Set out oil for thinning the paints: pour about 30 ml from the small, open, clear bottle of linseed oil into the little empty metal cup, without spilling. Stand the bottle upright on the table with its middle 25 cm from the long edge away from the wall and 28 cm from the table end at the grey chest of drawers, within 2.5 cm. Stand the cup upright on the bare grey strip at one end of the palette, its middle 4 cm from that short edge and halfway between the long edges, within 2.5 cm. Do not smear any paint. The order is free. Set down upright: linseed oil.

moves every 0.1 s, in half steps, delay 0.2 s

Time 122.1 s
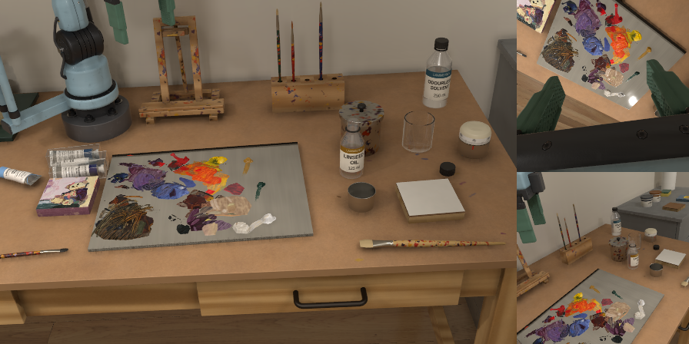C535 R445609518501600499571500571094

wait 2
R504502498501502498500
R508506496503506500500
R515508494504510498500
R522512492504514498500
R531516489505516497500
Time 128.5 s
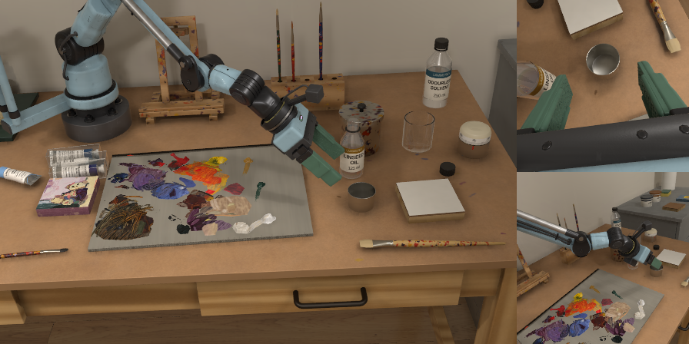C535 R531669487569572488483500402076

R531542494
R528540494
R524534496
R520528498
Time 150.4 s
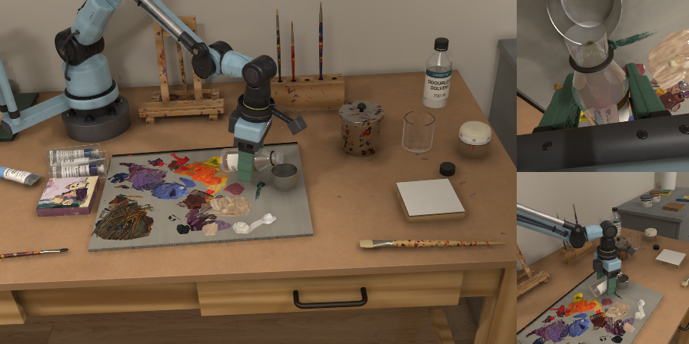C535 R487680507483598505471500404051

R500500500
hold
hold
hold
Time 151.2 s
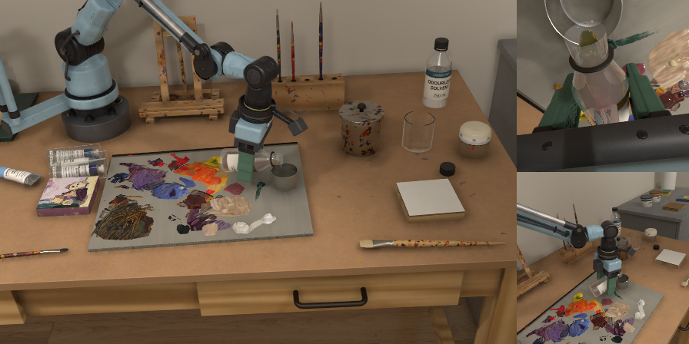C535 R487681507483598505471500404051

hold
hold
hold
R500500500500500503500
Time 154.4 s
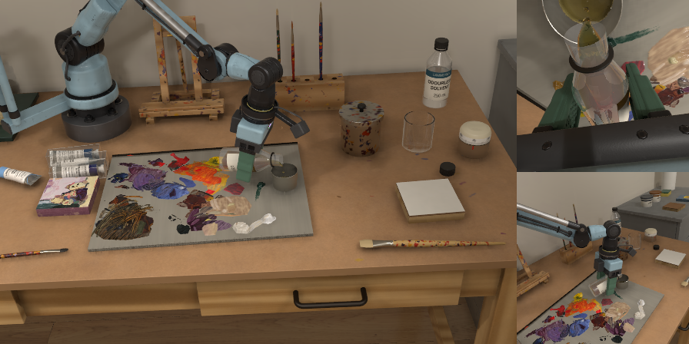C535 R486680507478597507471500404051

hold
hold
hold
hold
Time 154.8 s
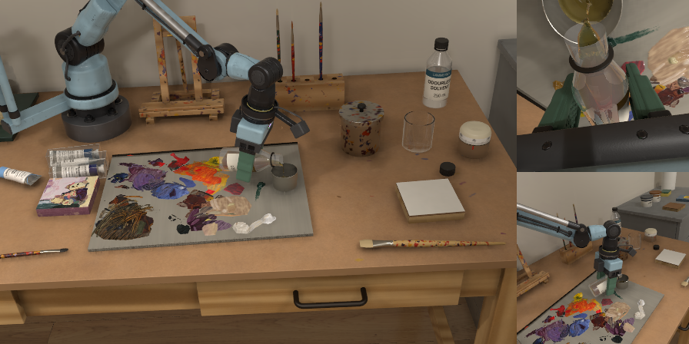C535 R486680507478597507471500404051

hold
hold
hold
hold
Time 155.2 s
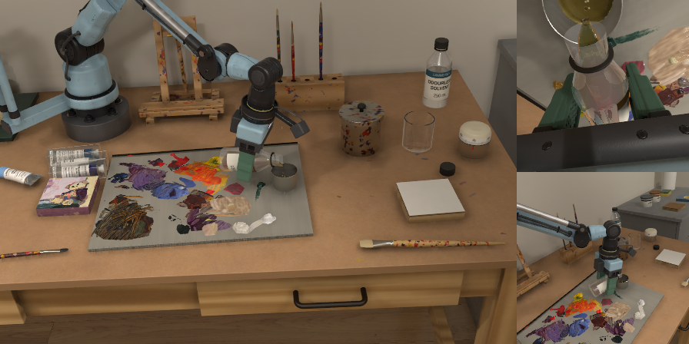C535 R486680507478597507471500404051

hold
hold
hold
hold
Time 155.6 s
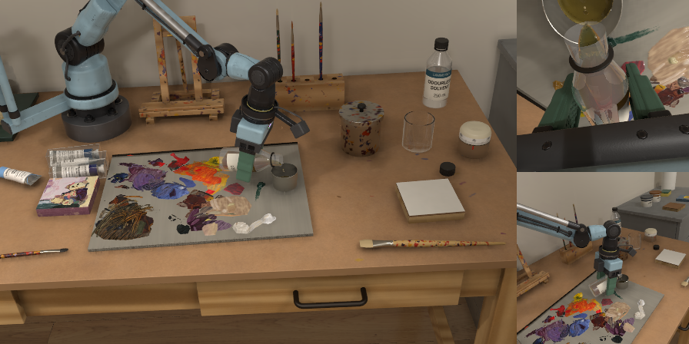C535 R486680507478597507471500404051

hold
hold
hold
hold
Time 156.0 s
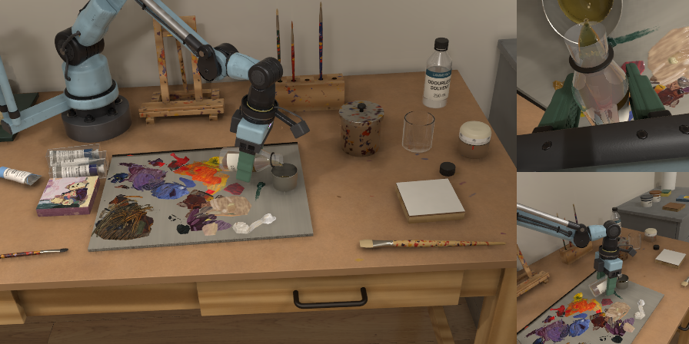C535 R486680507478597507471500404051

hold
hold
hold
hold
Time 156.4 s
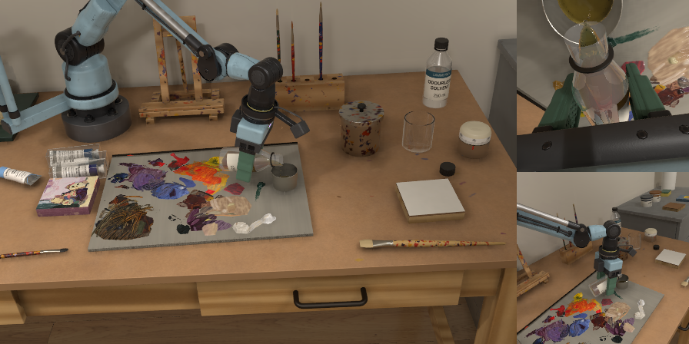C535 R486680507478597507471500404051

hold
hold
hold
hold
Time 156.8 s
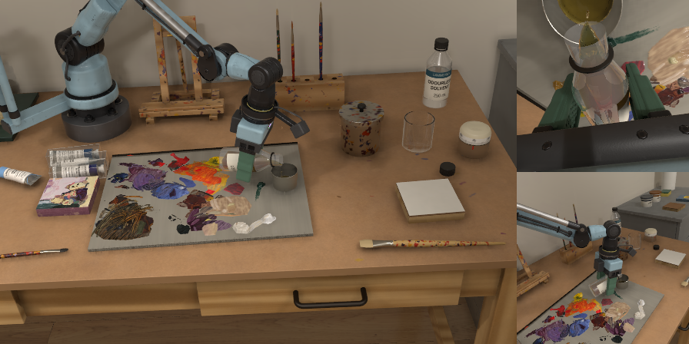C535 R486680507478597507471500404051

hold
hold
hold
hold
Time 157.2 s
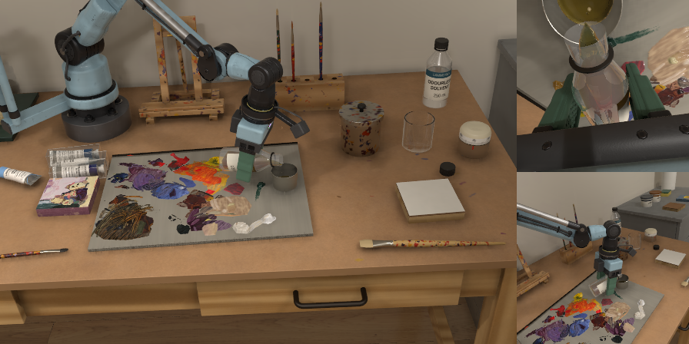C535 R486680507478597507471500404051

hold
hold
hold
hold
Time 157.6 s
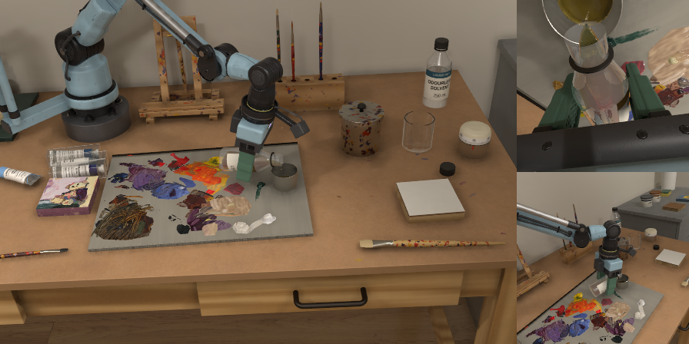C535 R486680507478597507471500404051

hold
hold
hold
hold
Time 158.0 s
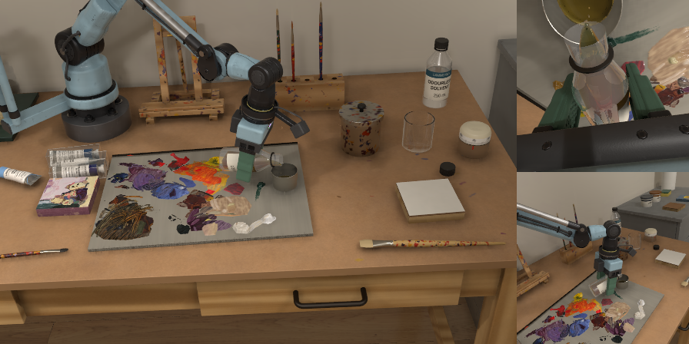C535 R486680507478597507471500404051

hold
hold
hold
hold
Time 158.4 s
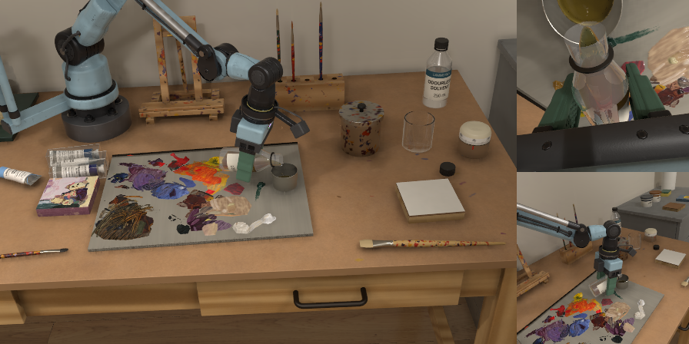C535 R486680507478597507471500404051

hold
hold
hold
hold
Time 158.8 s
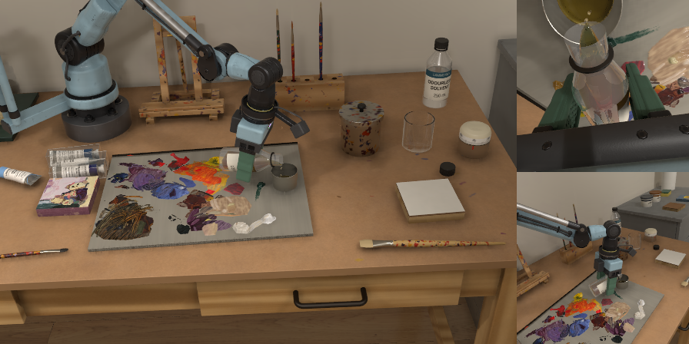C535 R486680507478597507471500404051

hold
hold
hold
hold
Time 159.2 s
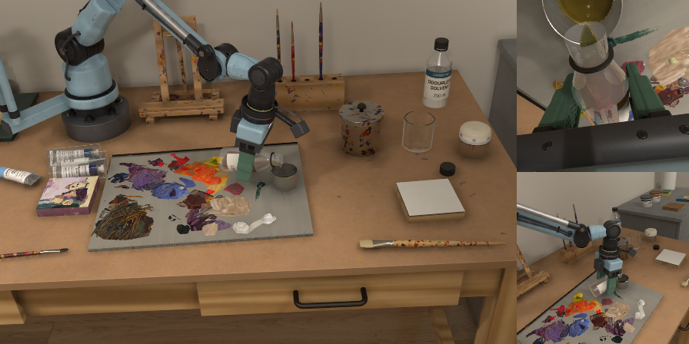C535 R486680507478597507471500404051

hold
hold
hold
hold
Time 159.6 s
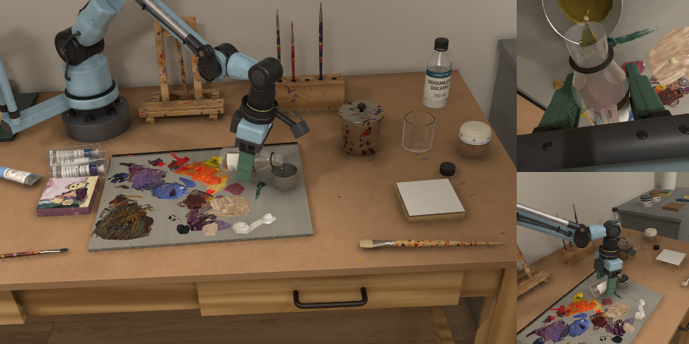C535 R486680507478597507471500404051

hold
hold
hold
hold
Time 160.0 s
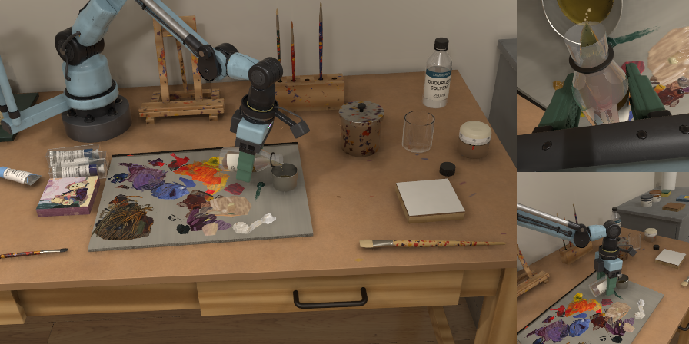C535 R486680507478597507471500404051

hold
hold
hold
hold
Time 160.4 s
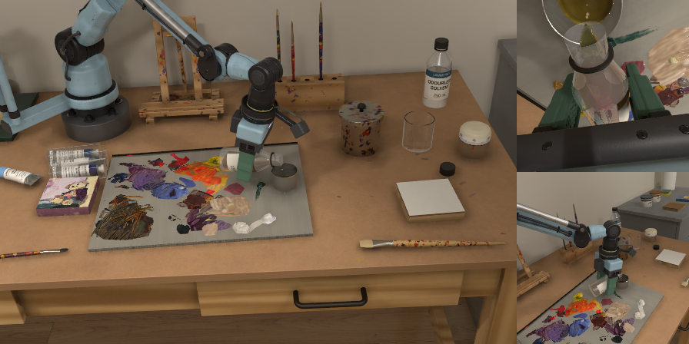C535 R486680507478597507471500404051

hold
hold
hold
hold
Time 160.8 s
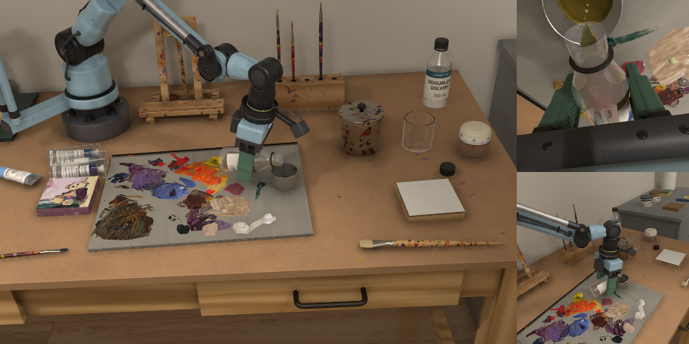C535 R486680507478597507471500404051

hold
hold
hold
hold
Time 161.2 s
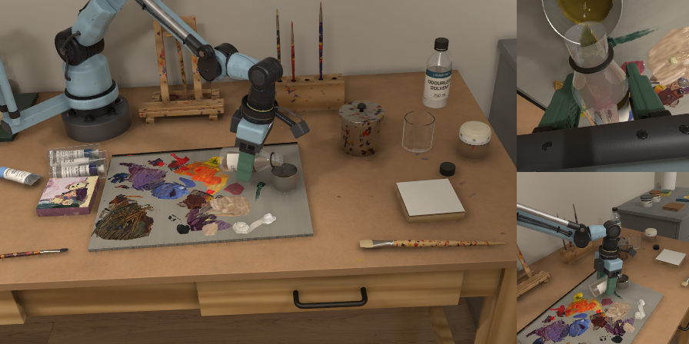C535 R486680507478597507471500404051

hold
hold
hold
hold
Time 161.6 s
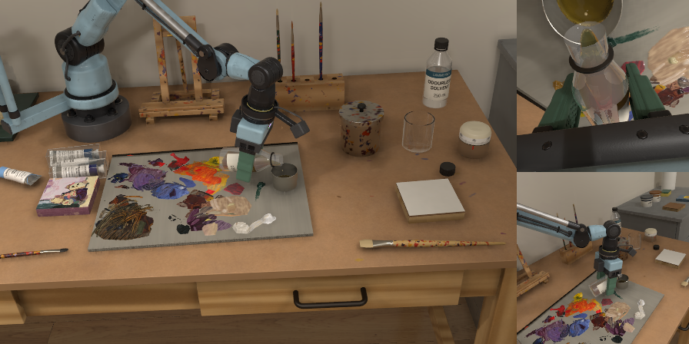C535 R486680507478597507471500404051

hold
hold
hold
hold
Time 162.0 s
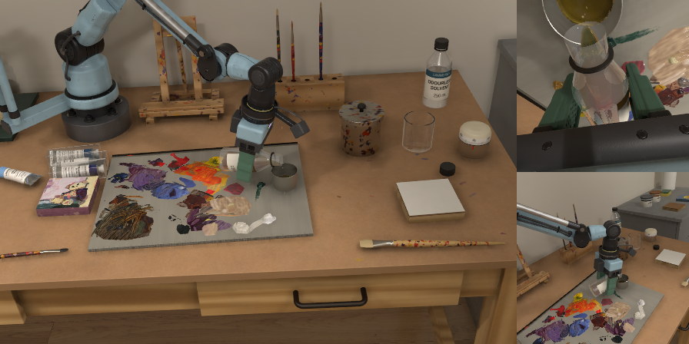C535 R486680507478597507471500404051

hold
R500498500499500502500
R500498500500500503500
hold
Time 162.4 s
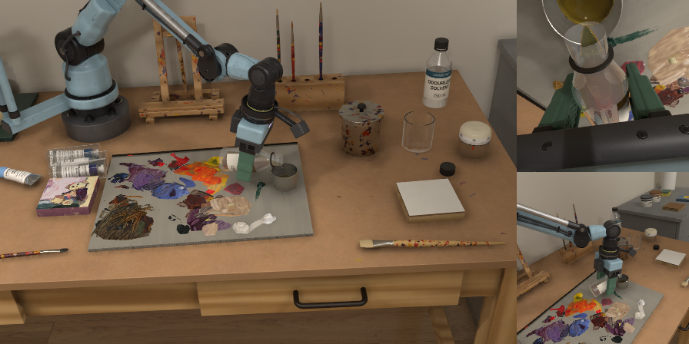C535 R486680507478597507471500404051

R500498500500500503500
R498498499500500503500
hold
R500498500502500501500
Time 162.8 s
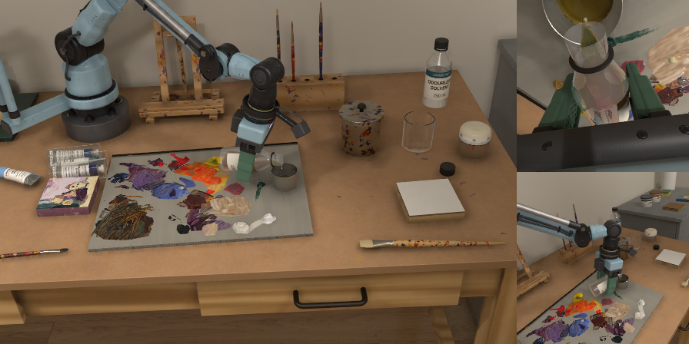C535 R486680507476597507471500404051

R500498500500500503500
hold
R500498500
R500498500502500501500
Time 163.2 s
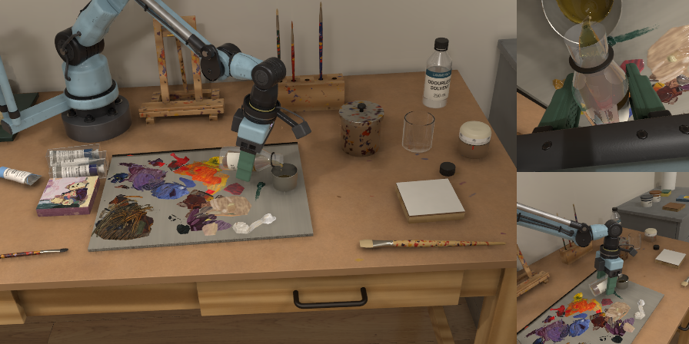C535 R486680507475597507471500404051

hold
hold
R500500500500500503500
hold
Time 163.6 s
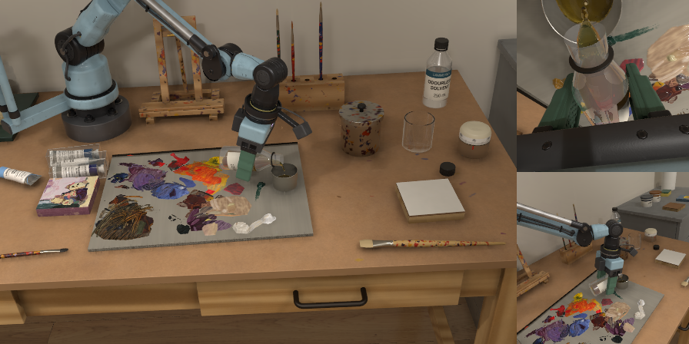C535 R486680507474596508471500404051

R502498501
hold
R500498500
hold
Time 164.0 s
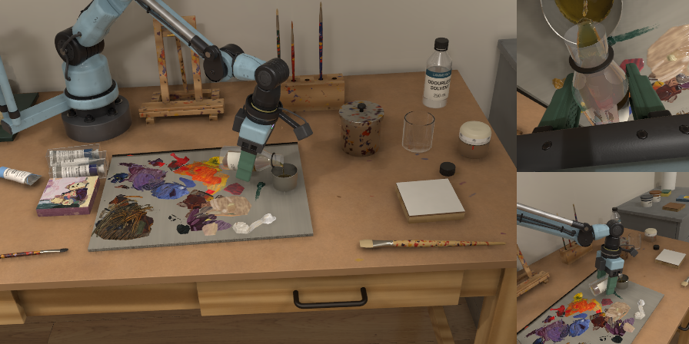C535 R486680507473596508471500404051

hold
hold
hold
hold
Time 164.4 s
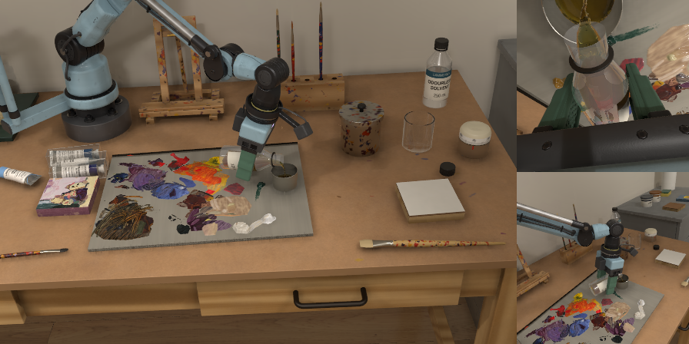C535 R486680507473596508471500404051

hold
hold
hold
hold
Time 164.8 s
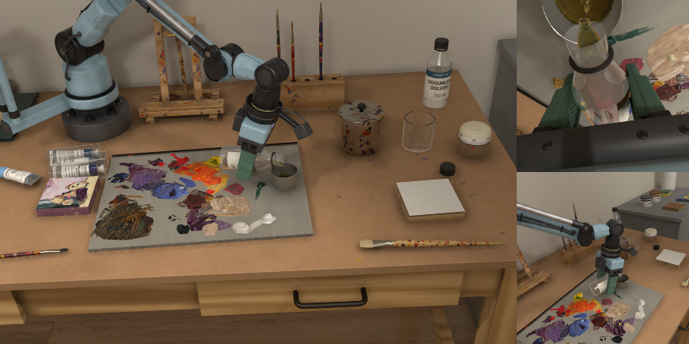C535 R486680507473596508471500404051

hold
hold
hold
hold
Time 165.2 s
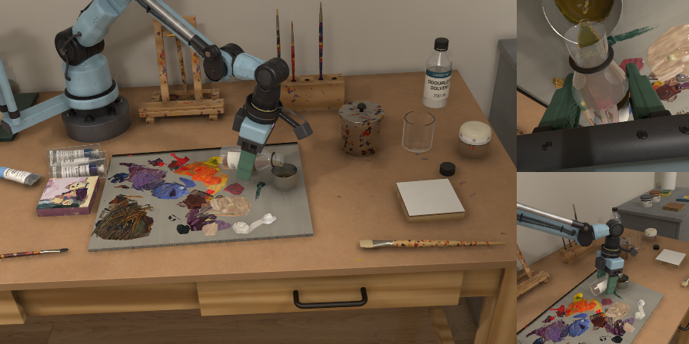C535 R486680507473596508471500404051

hold
hold
hold
hold
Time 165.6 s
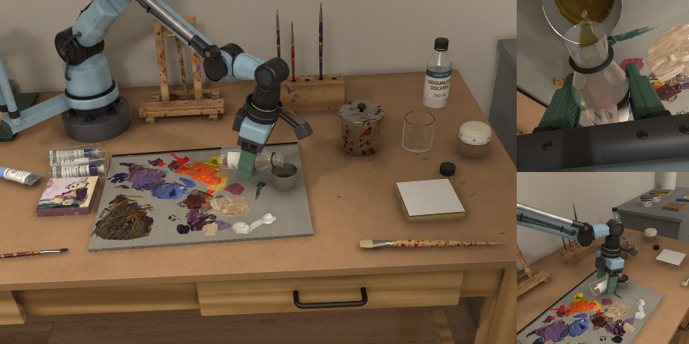C535 R486680507473596508471500404051

R500500500502500501505
hold
hold
hold
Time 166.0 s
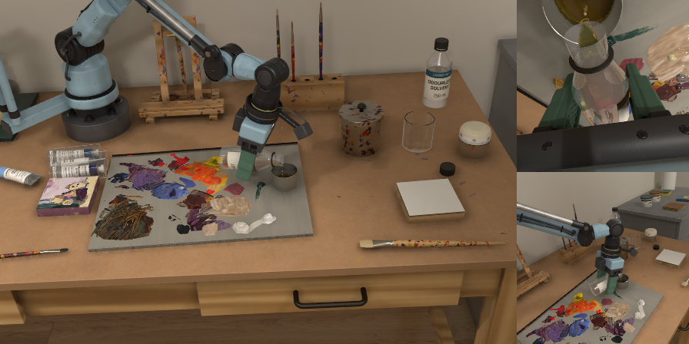C535 R486680507473596509471500404051

hold
hold
hold
hold
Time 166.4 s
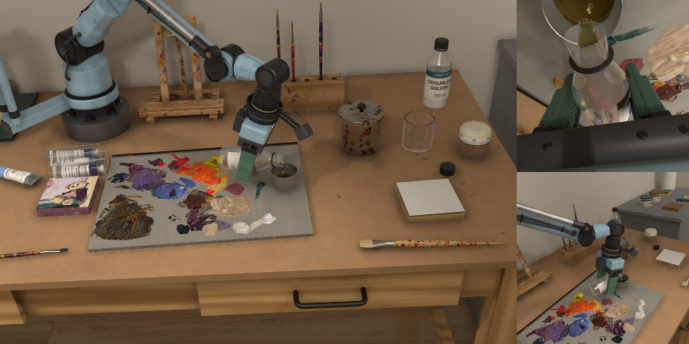C535 R486680507473596509471500404051

hold
hold
hold
hold
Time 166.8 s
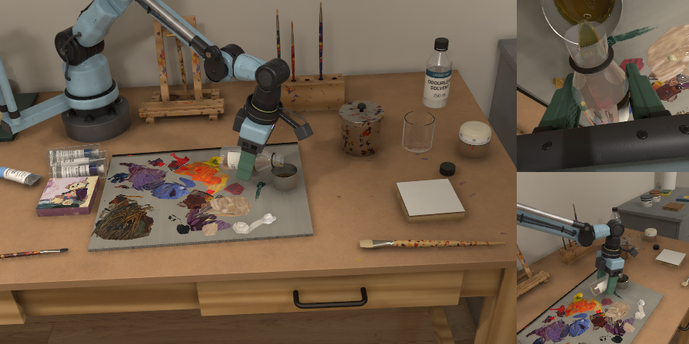C535 R486680507473596509471500404051

hold
hold
hold
hold
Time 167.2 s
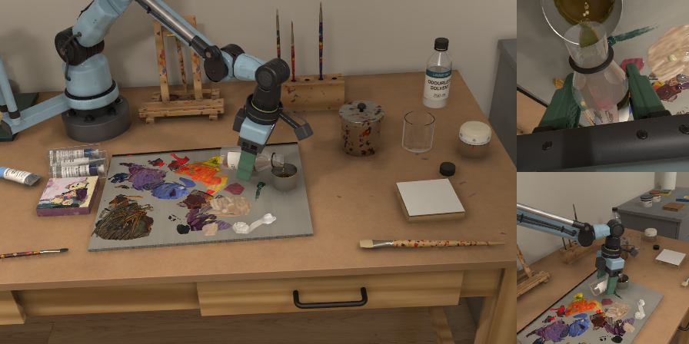C535 R486680507473596509471500404051

hold
hold
hold
hold
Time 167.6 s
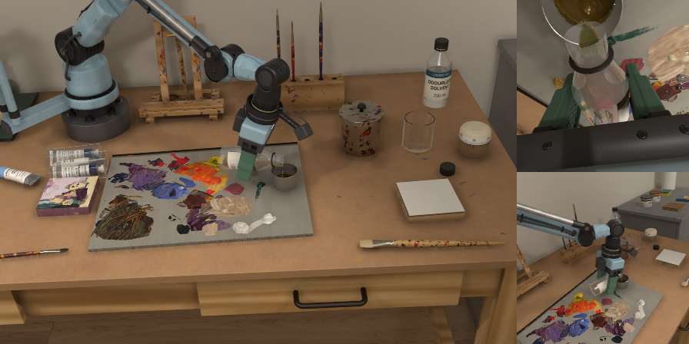C535 R486680507473596509471500404051

hold
hold
hold
hold
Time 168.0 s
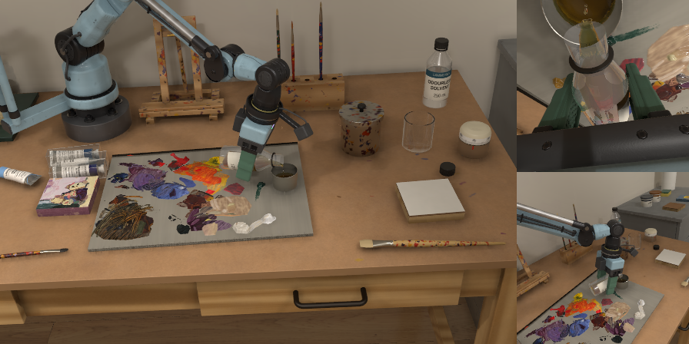C535 R486680507473596509471500404051

hold
hold
hold
hold
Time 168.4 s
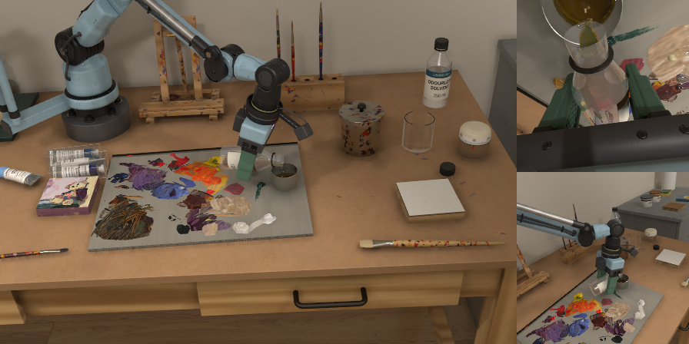C535 R486680507473596509471500404051

hold
hold
hold
hold
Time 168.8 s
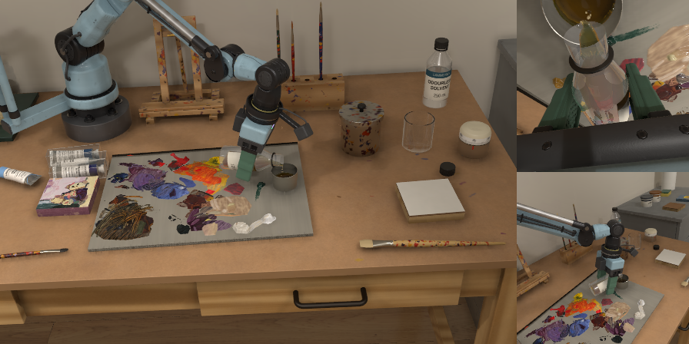C535 R486680507473596509471500404051

hold
hold
hold
hold
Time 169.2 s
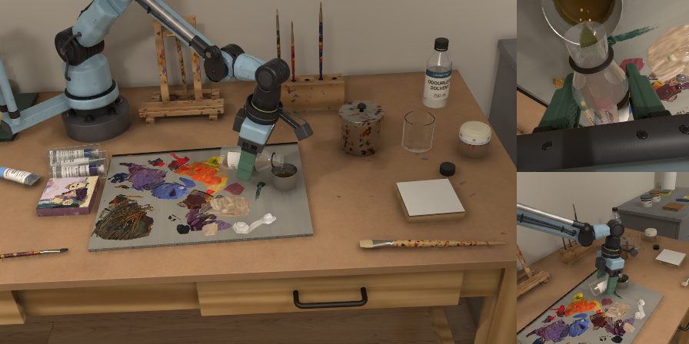C535 R486680507473596509471500404051

hold
hold
hold
hold
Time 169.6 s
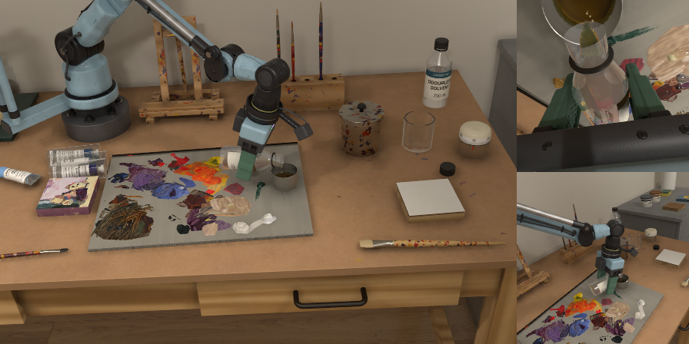C535 R486680507473596509471500404051

hold
hold
hold
hold
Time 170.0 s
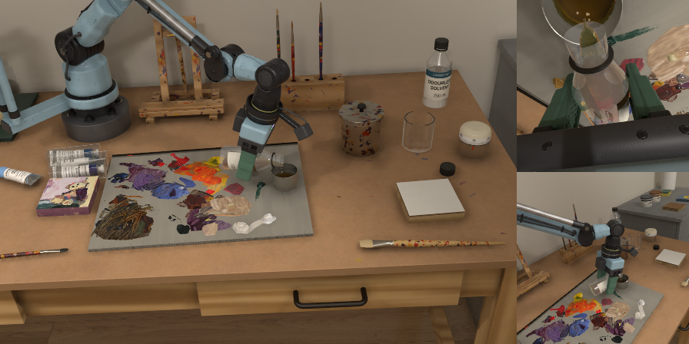C535 R486680507473596509471500404051

hold
hold
hold
hold
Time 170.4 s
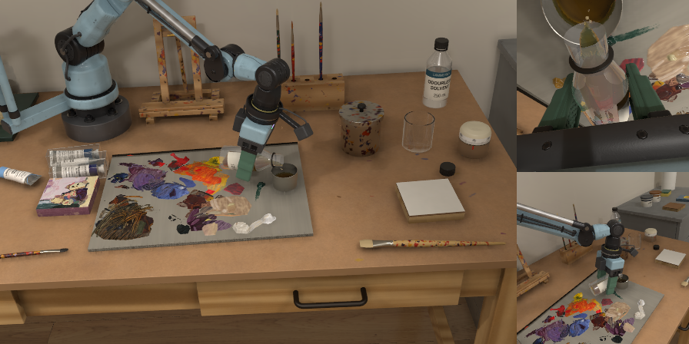C535 R486680507473596509471500404051

hold
R500498500
R500498500499500502500
R498496499
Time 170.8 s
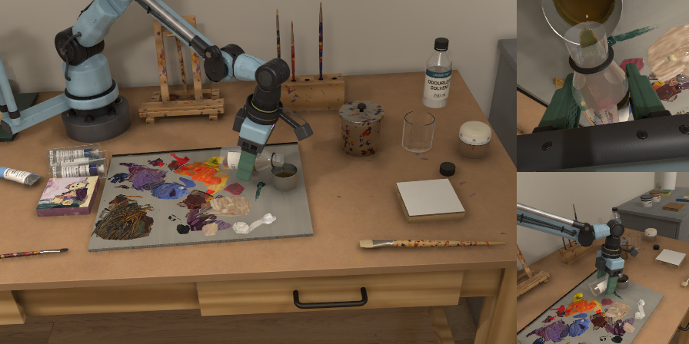C535 R486680507473596509471500404051

R500498500500500503500
R499498502
hold
hold
